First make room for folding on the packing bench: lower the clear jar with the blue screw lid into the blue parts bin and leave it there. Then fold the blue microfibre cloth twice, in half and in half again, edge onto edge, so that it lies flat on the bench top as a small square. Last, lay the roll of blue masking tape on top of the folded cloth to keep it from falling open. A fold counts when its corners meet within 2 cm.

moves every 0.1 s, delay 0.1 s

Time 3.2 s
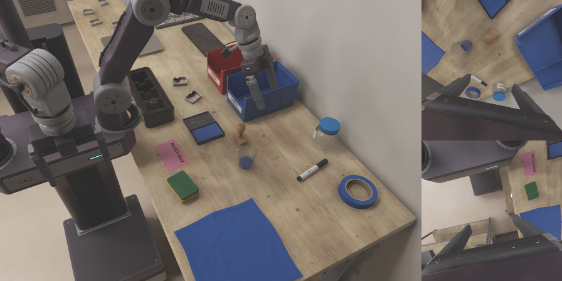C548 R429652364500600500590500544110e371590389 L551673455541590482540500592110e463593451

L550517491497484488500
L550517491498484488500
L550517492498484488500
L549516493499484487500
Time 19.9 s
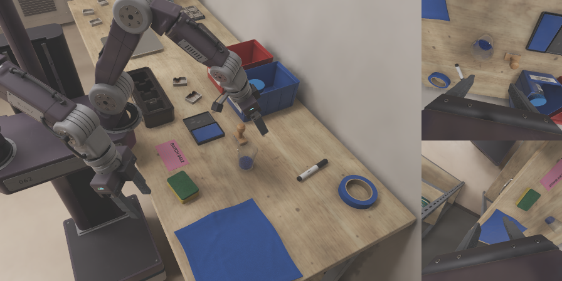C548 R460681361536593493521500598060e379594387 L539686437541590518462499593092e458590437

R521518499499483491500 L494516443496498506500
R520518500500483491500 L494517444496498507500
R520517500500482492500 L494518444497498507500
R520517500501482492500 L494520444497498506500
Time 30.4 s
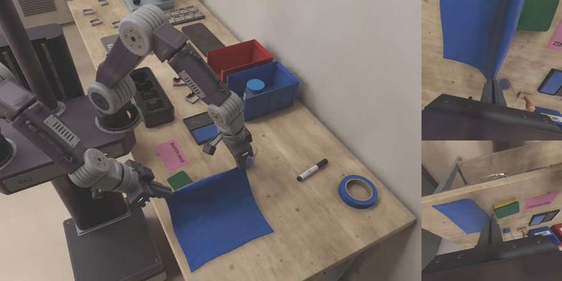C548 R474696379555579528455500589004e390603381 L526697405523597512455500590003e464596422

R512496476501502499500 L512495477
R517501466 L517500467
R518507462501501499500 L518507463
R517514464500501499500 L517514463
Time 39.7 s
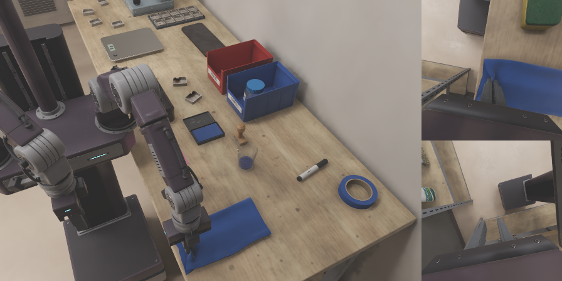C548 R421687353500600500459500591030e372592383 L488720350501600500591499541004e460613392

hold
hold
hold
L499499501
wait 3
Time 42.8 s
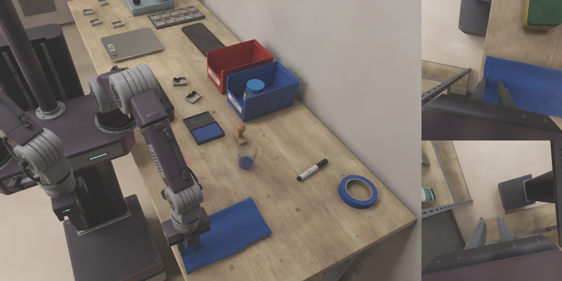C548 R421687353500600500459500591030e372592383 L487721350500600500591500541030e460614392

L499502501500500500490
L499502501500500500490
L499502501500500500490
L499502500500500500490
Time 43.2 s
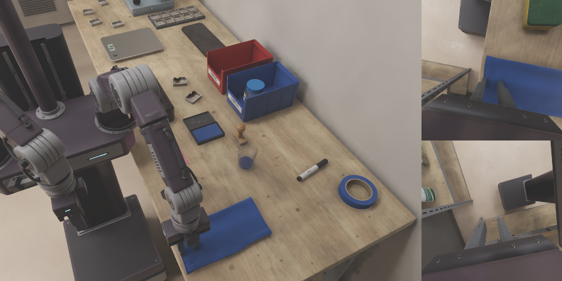C548 R421687353500600500459500591030e373592383 L487721350500600500591500541020e460614392

L499502500500500500490
L499502501500500501494
L499502501500500501494
hold
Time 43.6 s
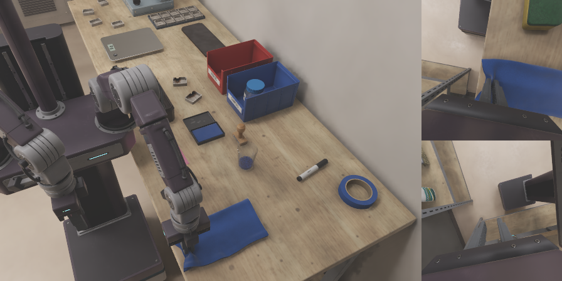C548 R421687353500600500459500591030e372592383 L487720350500600500591500541007e460614392

hold
hold
L507492505
L516481509
L524470513
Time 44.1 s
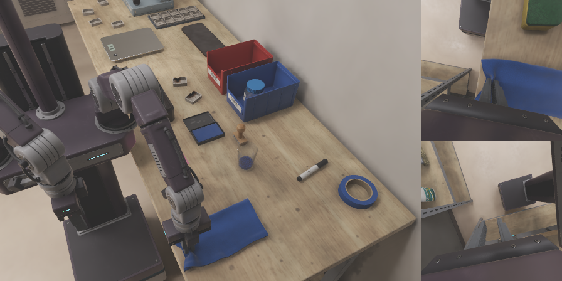C548 R421687353500600500459500591030e372592383 L488720350499600500591501541007e461613393

L527464516500500499500
L530463517
L531467517
L534481518
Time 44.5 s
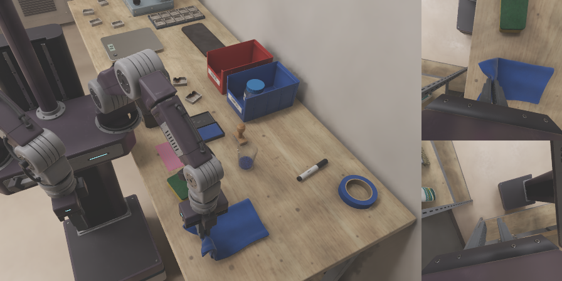C548 R421687353500600500459500591030e372592383 L499706356500600499591501541007e463608400

L536496519
L534511518
L531520517
L527524515
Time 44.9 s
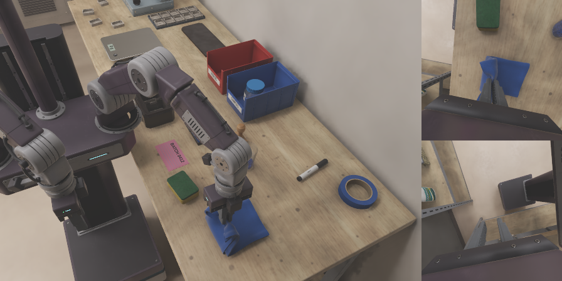C548 R421687353500600500459500591030e372592383 L514703364499600500591501541007e471611403

L523524513
L519522510
L514519508
L507511505
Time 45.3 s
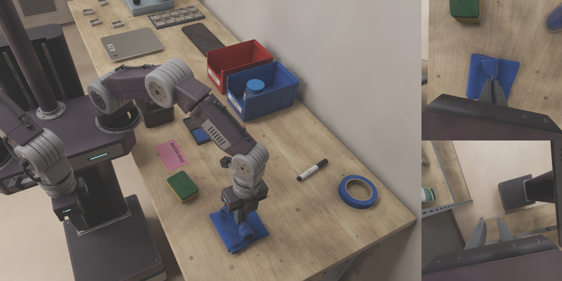C548 R421687353500600500459500591030e372592383 L525713369499600500591501541007e478619404

hold
hold
hold
hold
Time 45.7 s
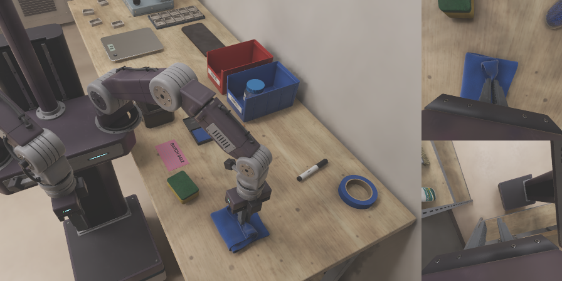C548 R421687353500600500459500591030e372592383 L527716370500600500591500541007e480621404

L499500501501500499523
hold
L499499500500500500500
L499499500
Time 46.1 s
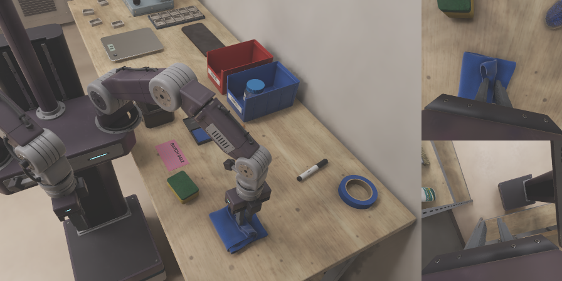C548 R421687353500600500459500591030e372592383 L527717370500600501591500541030e480621404

L499492500
L499479500
L502469501500498499500
L508465504499495499500
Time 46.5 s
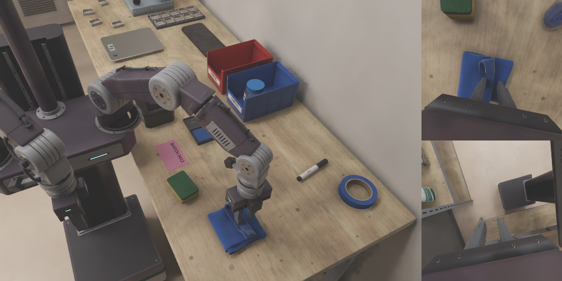C548 R421687353500600500459500591030e372592383 L527713370500600500591500541030e479620405

L516472506499490499500
L522486508498485499500
L526498509498481498500
L529502510497480497500
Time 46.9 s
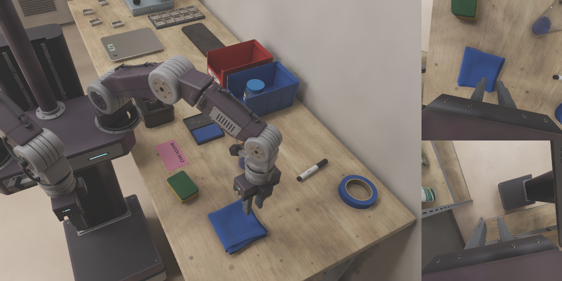C548 R421687353500600500459500591030e372592383 L533702372501600499585500553030e480619407

L529502510497481497500
L530501510497481496500
L532502511496482494500
L535502511495483492500
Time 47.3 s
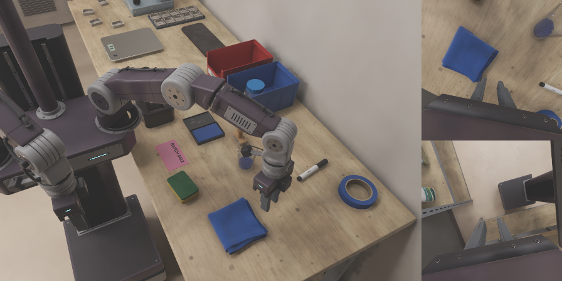C548 R421687353500600500459500591030e372592383 L546703376506600496566499575030e486626410

L538502512494484490500
L539502512494485489500
L539502512494485488500
L540501512494486487500
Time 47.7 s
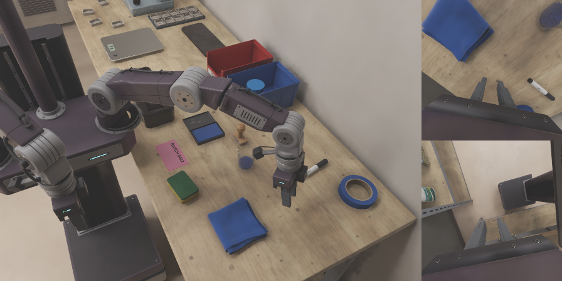C548 R421687353500600500459500591030e372592383 L561705381519598491547499588030e490631413

L540500512495488485500
L541500513496489484500
L540500512495489483500
L540500513495490482500
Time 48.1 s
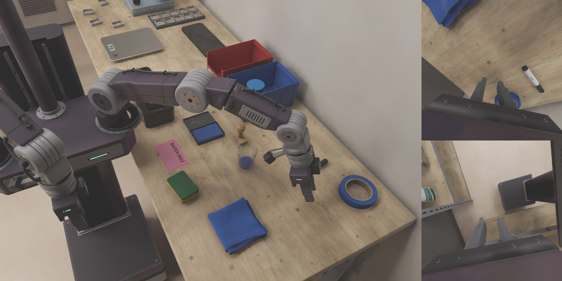C548 R421687353500600500459500591030e372592383 L578706386539591489529499596030e493634416

L539499513496492481500
L537498512497494481500
L535498511497496480500
L533498511497498479500
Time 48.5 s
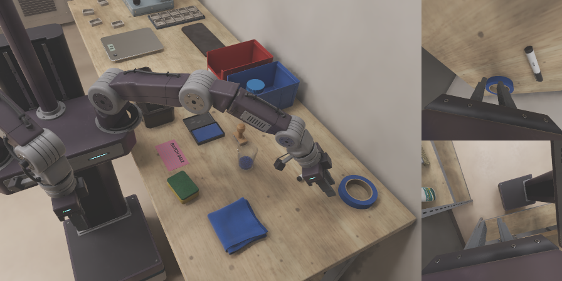C548 R421687353500600500459500591030e372592383 L595706391561578490517499599030e494637418

L529497508497499481500
L523497506498499484500
L520496505498499486500
L518497504498500487500
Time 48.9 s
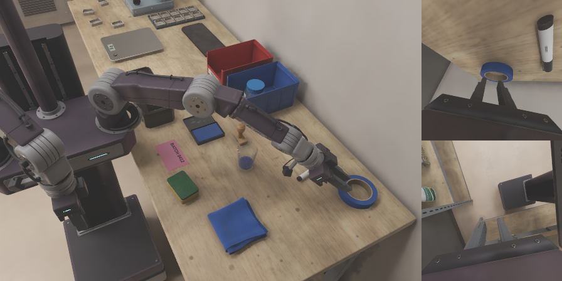C548 R421687353500600500459500591030e372592383 L607706395579560490513499599030e496642420

L517498504498500488500
Re501501501 L513498504499500490500
L506498502499500494500
hold
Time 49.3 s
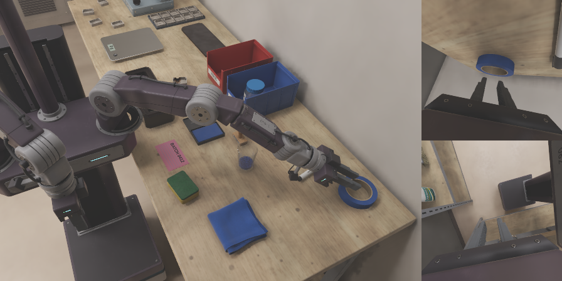C548 R421687353500600500459500591030e372593384 L615706397587547489513499599030e498651421

hold
L499498500
hold
hold
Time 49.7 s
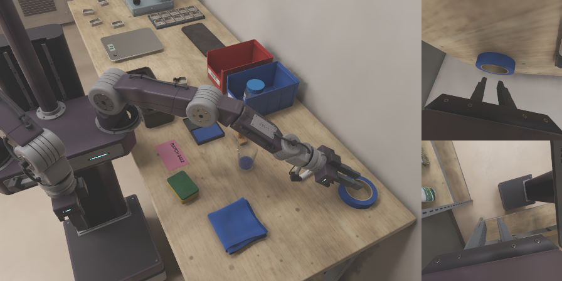C548 R421687353500600500459500591030e372592383 L616706397588545489513500599030e498651421

hold
hold
L498503500500500499470
L498507500
L499510501500500499500
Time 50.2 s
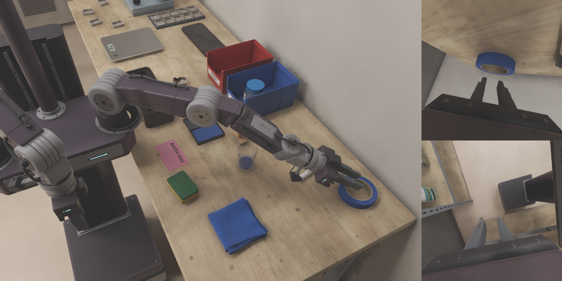C548 R421687353500600500459500591030e372592383 L616706397589545489513500599030e498652421

L499510501
L498510501500500499500
L498510501
L498511501
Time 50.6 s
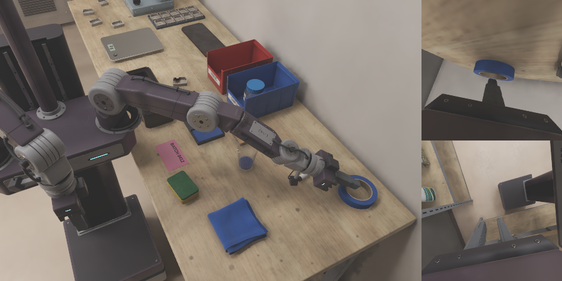C548 R421687353500600500459500591030e372592383 L616712397589544489513499599000e498658421

L498510501
L495506500
L491501498
L484499495500500502500
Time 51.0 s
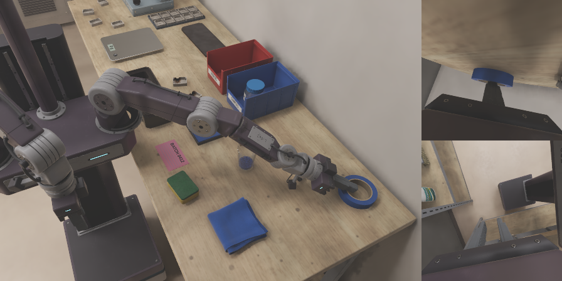C548 R421687353500600500459500591030e372592383 L616716397589544489512499599000e498661421

L477500492500499505500
L474500491500498507500
L473500492500498508500
L472501492501498508500
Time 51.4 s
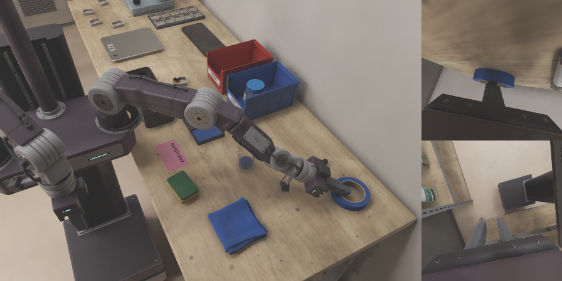C548 R421687353500600500459500591030e372592383 L608716394587549490511500599000e497650418

L472501493501497508500
L471501493501497508500
L472501493501498508500
L472501492501498507500
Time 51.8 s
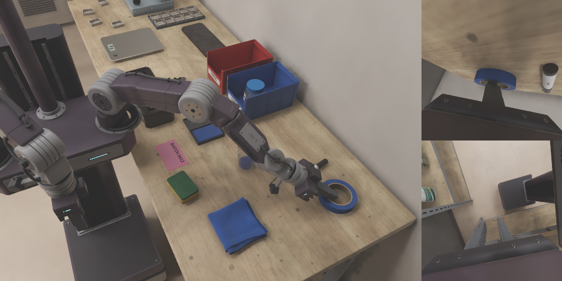C548 R421687353500600500459500591030e372592383 L597716390581558494508500600000e494640415

L472501492500498507500
L472501491500498508500
L475499493501498508500
L485489496
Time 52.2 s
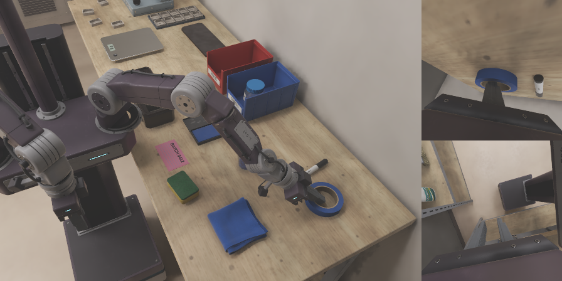C548 R421687353500600500459500591030e372592383 L587717387575566496505500600000e490633412

L496479501500499502500
L502477507500498503500
L505481513500497505500
L505490521500495508500
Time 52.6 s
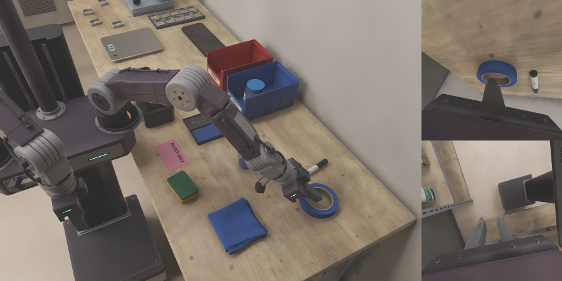C548 R421687353500600500459500591030e372592383 L584711387572570498503500600000e488627412

L504496527500493511500
L501499525499493512500
L500500518499495509500
L499500510500497505500
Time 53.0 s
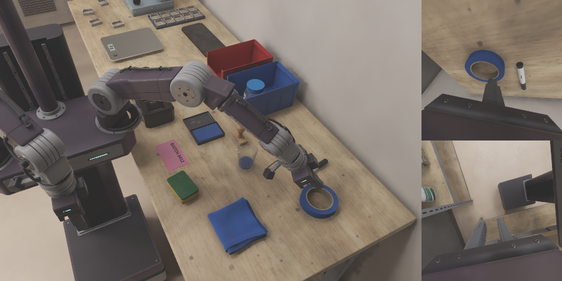C548 R421687353500600500459500591030e372592383 L586708396561579503494500600000e490629416

hold
hold
hold
hold
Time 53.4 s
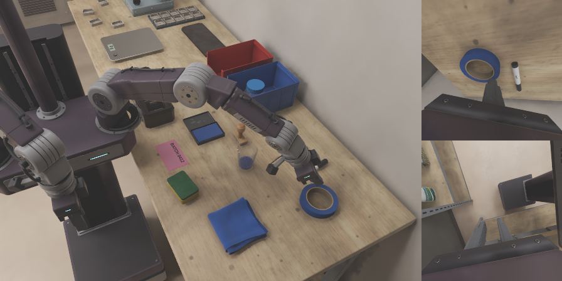C548 R421687353500600500459500591030e372592383 L586709398557582505492500600000e491630417

L499502503500500500540
L500506505500500500540
L500508505500500500540
L499509504499500500540
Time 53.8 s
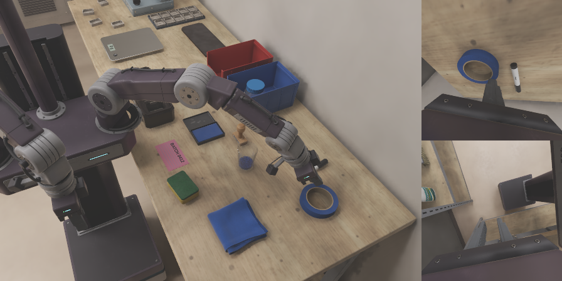C548 R421687353500600500459500591030e372592383 L587711400557582505492500600013e492631417

L499511502499500500518
L499514501
L499515500
L498514500
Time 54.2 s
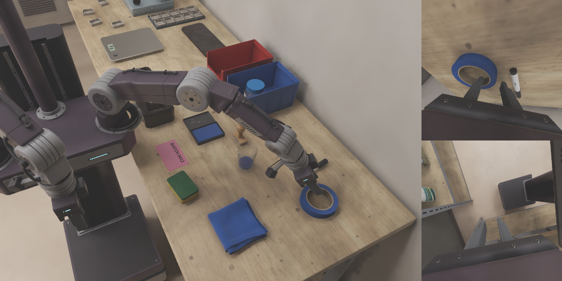C548 R421687353500600500459500591030e372592383 L587716400557582505492500600046e493634418

L498508500
hold
hold
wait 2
L499499501500500500460
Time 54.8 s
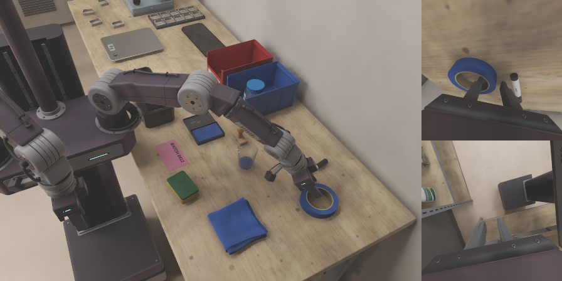C548 R421687353500600500459500591030e372592383 L587720400557582504492500600046e494636417

L499499501500500500460
L499499501500500499460
L498499500500500499479
L498499500
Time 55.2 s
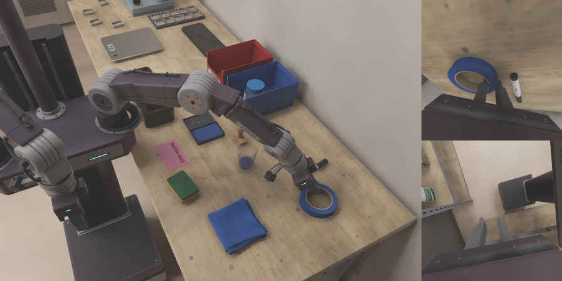C548 R421687353500600500459500591030e372592383 L587720400557582504492500600020e494636417

hold
L499492500
L498479500
L491467498
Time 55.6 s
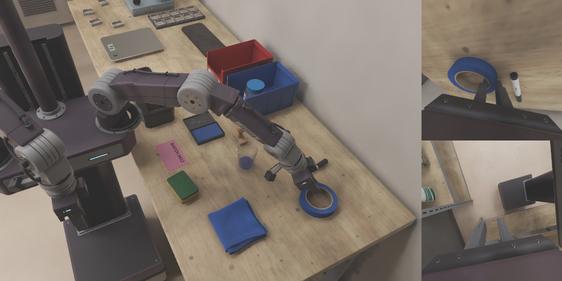C548 R421687353500600500459500591030e372592383 L587718400557582505492500600020e493635417

L478462494
L464468490
L453481486501500501500
L447493484
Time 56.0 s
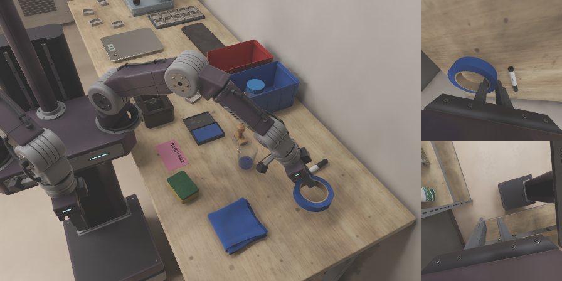C548 R421687353500600500459500591030e372592383 L577705397558581504492500600020e487621417

L445498483
L445499483
L445499483
L444499483
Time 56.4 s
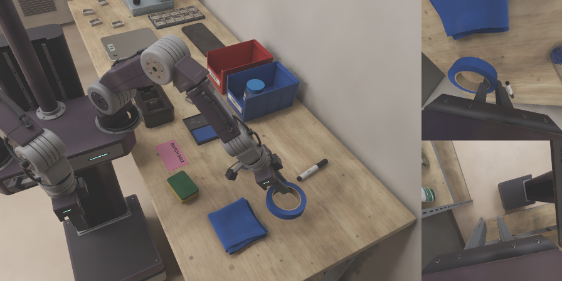C548 R421687353500600500459500591030e372592383 L555704390558582505492500600020e475609413

L444499483
L445501484
L447503484500500500500
L456508487
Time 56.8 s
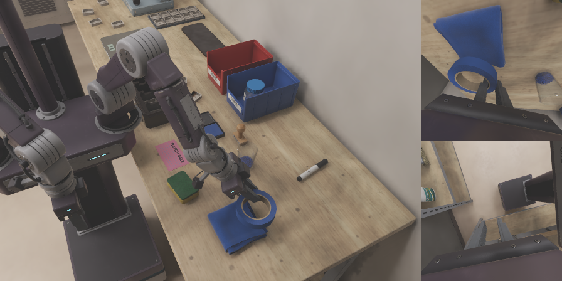C548 R421687353500600500459500591030e372592383 L533704382558582505492500600020e464602409

L471515492
L485516497
hold
L498501500
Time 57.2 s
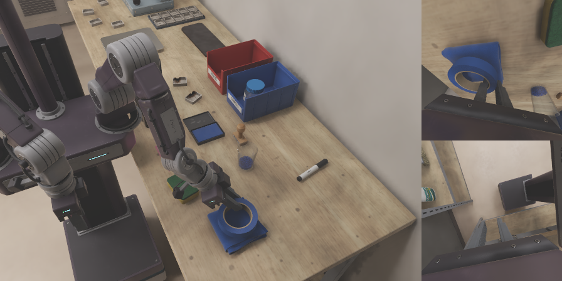C548 R421687352500600500459500591030e372592383 L522710379558581505492499600020e459602405

hold
hold
L499505500499500500500
L499511500
